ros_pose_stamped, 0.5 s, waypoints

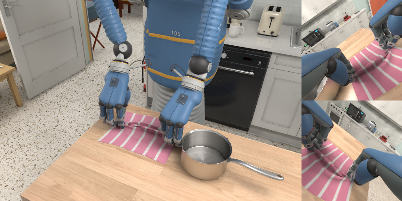R 702 -31 27, 0 0 -100, 99 17 0, 0, tips 25 70 197, 39 84 201, 7 79 199, -22 81 194. L 693 205 26, -1 -1 -100, -99 13 0, 0, tips 26 -62 198, 37 -84 201, 8 -81 199, -22 -81 194. Camera 1427 462 737, -74 -36 -57, -43 90 1
right_pose: {position: {x: 0.7025, y: -0.0314, z: 0.0266}, orientation: {x: -0.644, y: -0.765, z: 0.002, w: 0.001}}
right_gripper: {position: 0.0000}
right_thumb: {thumb_x: 0.0252, thumb_y: 0.0701, thumb_z: 0.1967}
right_index: {index_x: 0.0386, index_y: 0.0837, index_z: 0.2006}
right_middle: {middle_x: 0.0067, middle_y: 0.0788, middle_z: 0.1989}
right_ring: {ring_x: -0.0218, ring_y: 0.0807, ring_z: 0.1940}
left_pose: {position: {x: 0.6935, y: 0.2053, z: 0.0263}, orientation: {x: 0.658, y: -0.753, z: 0.002, w: 0.006}}
left_gripper: {position: 0.0000}
left_thumb: {thumb_x: 0.0257, thumb_y: -0.0621, thumb_z: 0.1984}
left_index: {index_x: 0.0366, index_y: -0.0841, index_z: 0.2007}
left_middle: {middle_x: 0.0076, middle_y: -0.0808, middle_z: 0.1985}
left_ring: {ring_x: -0.0218, ring_y: -0.0810, ring_z: 0.1939}

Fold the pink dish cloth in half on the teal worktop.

right_pose: {position: {x: 0.7018, y: -0.0317, z: 0.0522}, orientation: {x: -0.643, y: -0.765, z: 0.005, w: 0.001}}
right_thumb: {thumb_x: 0.0299, thumb_y: 0.0984, thumb_z: 0.1848}
right_index: {index_x: 0.0361, index_y: 0.0649, index_z: 0.1930}
right_middle: {middle_x: 0.0079, middle_y: 0.0712, middle_z: 0.1953}
right_ring: {ring_x: -0.0218, ring_y: 0.0809, ring_z: 0.1940}
left_pose: {position: {x: 0.6922, y: 0.2075, z: 0.0532}, orientation: {x: 0.658, y: -0.753, z: -0.002, w: 0.006}}
left_thumb: {thumb_x: 0.0301, thumb_y: -0.0966, thumb_z: 0.1846}
left_index: {index_x: 0.0355, index_y: -0.0622, index_z: 0.1917}
left_middle: {middle_x: 0.0080, middle_y: -0.0741, middle_z: 0.1952}
left_ring: {ring_x: -0.0218, ring_y: -0.0817, ring_z: 0.1939}
